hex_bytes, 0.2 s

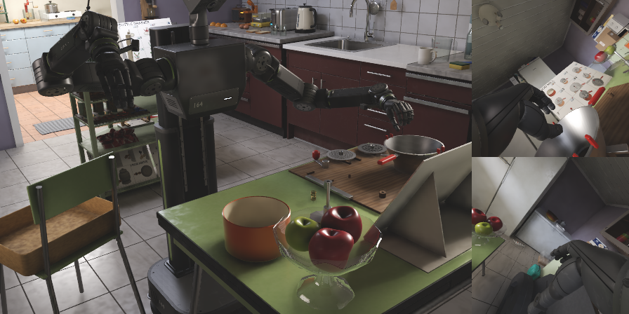R -250 266 1013, 10 97 -24, 39 -26 -88, 81, tips 13 -10 103, 18 89 104, 3 89 105, -11 90 102, -24 88 86. L 529 525 1566, 11 71 -70, -10 71 70, 27, tips 12 -20 105, 18 -60 105, 3 -60 105, -10 -60 102, -23 -62 92. Camera 671, -2 37 93, 100 4 0

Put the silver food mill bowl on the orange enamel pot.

8008008008008008000008008008008008008008008008008008008008008008007868D574D814861846A7B800800800800800800800800800800800800800800800
